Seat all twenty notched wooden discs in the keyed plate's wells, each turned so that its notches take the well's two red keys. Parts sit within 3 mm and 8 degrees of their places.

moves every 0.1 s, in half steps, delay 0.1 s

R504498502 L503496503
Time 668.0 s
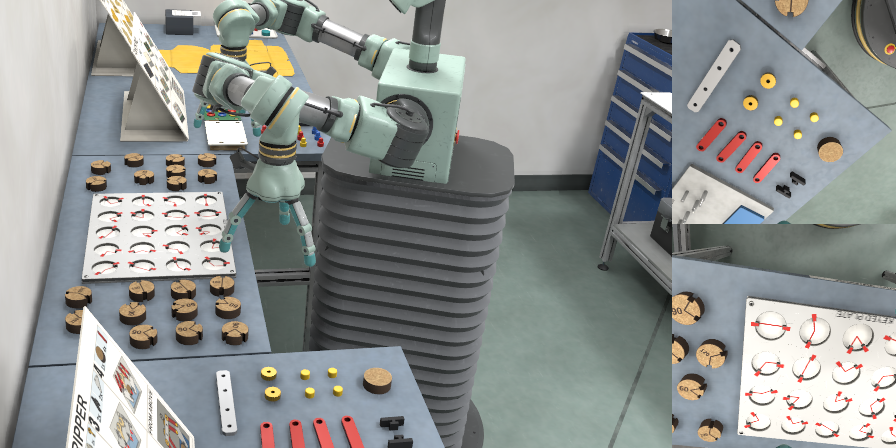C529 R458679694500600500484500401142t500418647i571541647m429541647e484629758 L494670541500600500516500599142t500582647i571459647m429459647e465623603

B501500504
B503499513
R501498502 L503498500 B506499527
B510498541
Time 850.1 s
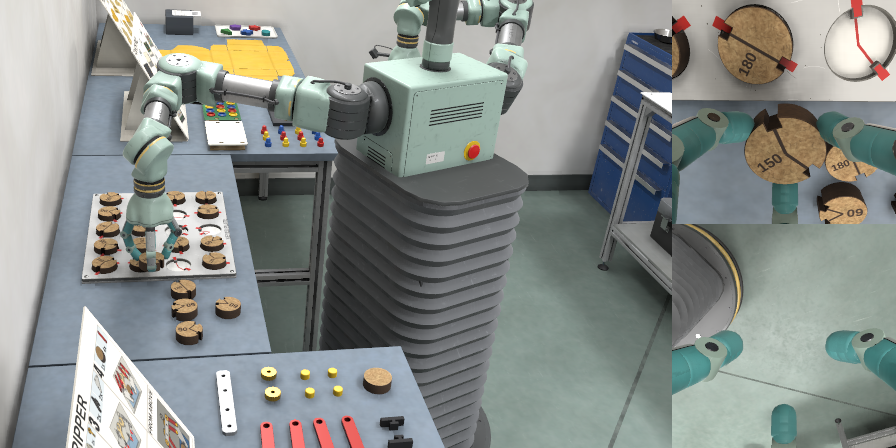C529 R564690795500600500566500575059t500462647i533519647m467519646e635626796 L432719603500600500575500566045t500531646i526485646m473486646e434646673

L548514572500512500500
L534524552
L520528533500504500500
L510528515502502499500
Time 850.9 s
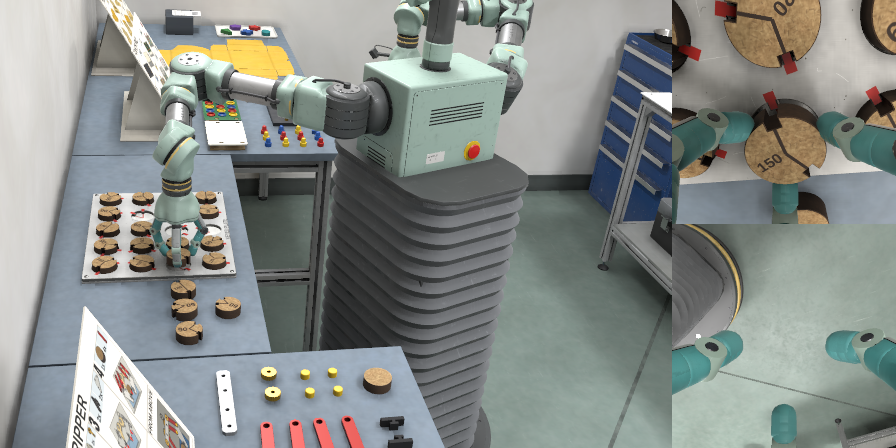C529 R564690795500600500566500575059t500462647i533519647m467519646e635626796 L440726616500600500579500561045t500531646i526485646m473486646e437650683

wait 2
L500498500
L499498498
L499500498
hold
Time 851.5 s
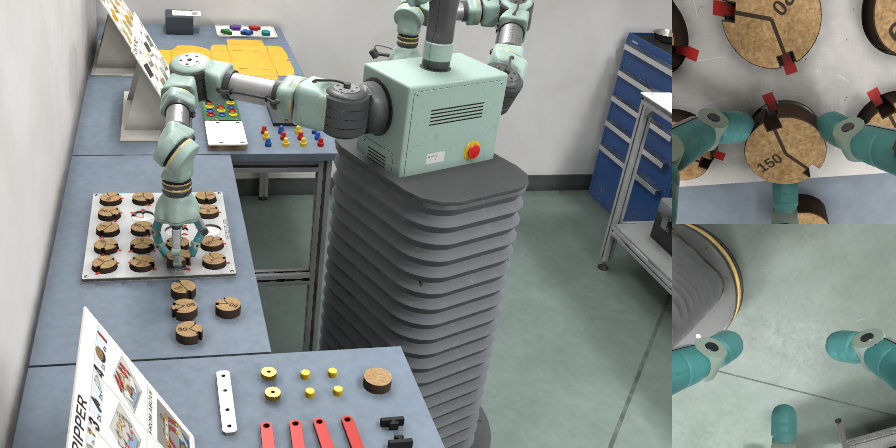C529 R564690795500600500566500575059t500462647i533519647m467519646e635626796 L440726616500600500579500561045t500531646i526485646m473486646e437650683

L502502499
L502504499
L503506500
L503508500
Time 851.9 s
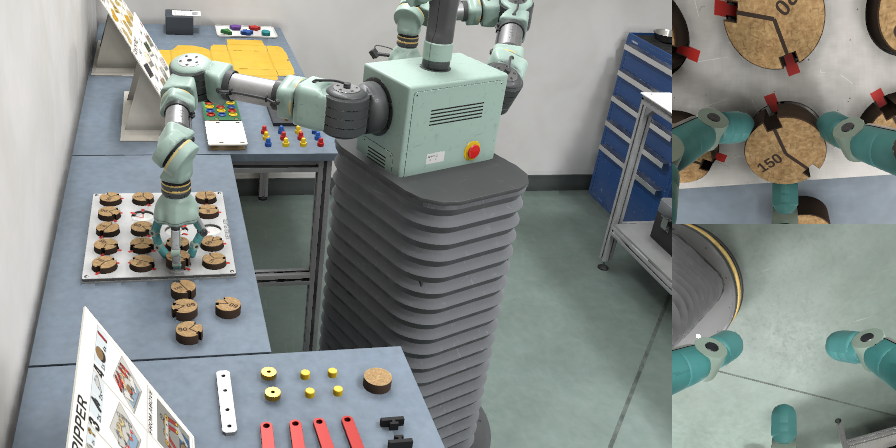C529 R564690795500600500566500575059t500462647i533519647m467519646e635626796 L439727616500600500579500561045t500531646i526485646m473486646e437651683

L502508499t500488496m513509495
L502506499
L500504497
hold
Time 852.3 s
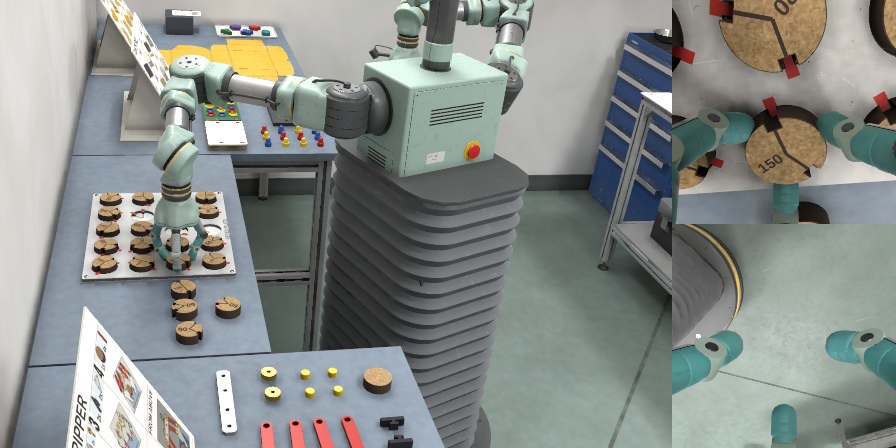C529 R564690795500600500566500575059t500462647i533519647m467519646e635626796 L440729616500600500579500561045t500532646i526485646m473486646e437652683

hold
L502498499t500491497i490506496m511506496
L503494500t500497499i496502499m504502499
L503484500t500501500i501500500m499500500
L503472500t500502500i502499500m498499500
L506456495t500503500i503498500m497499500
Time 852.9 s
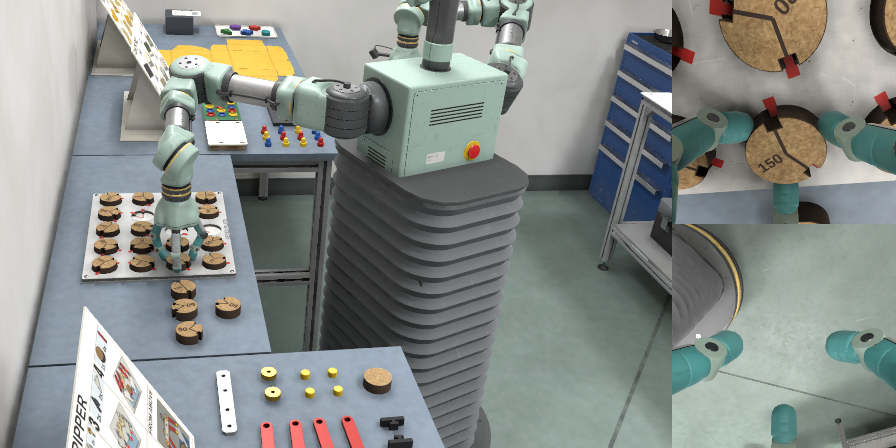C529 R564690795500600500566500575059t500462647i533519647m467519646e635626796 L440728616500600500579500561048t500533646i527485646m472485646e437651683

L512448487t500503500i503498500m497498500
L530454464i503498500m497498500
L547466444t500502500i503498500m498498500
L566480426500502500500m498498500
